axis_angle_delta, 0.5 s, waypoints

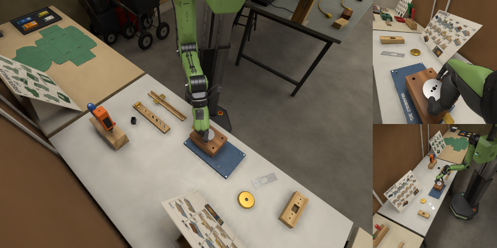R 506 -120 94, 8 25 -97, 96 -26 2, 34, tips 15 14 113, 15 80 114, 6 45 63, -10 43 56. Base. Camera 901 -270 806, -54 8 -84, 13 99 1

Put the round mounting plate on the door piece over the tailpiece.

position: 0.0 0.0 -0.5; gripper: 1.8; thumb: 0.1 1.1 -0.2; index: 0.1 -1.2 -0.3; middle: 0.0 0.0 0.0; ring: 0.0 0.0 0.0
base: 0.0 0.0 0.0
